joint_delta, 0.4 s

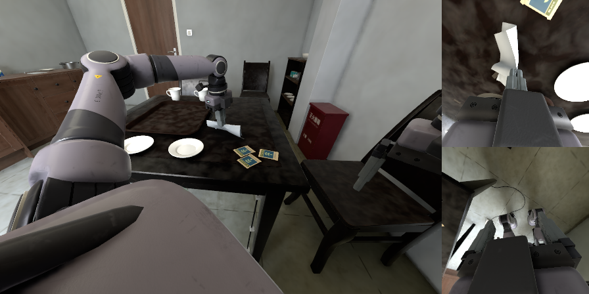R joints 113 4 -89 73 -69 99 -109, 435 12 876, 0 0 -100, 0 -100 0, 94. L joints -35 117 33 79 110 -81 -81, 467 517 826, 15 4 -99, -99 -8 -15, 2. Torso joints 137. Camera 113 70 1081, 52 66 -55, 79 -62 0

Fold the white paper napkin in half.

L697171459810114575631499
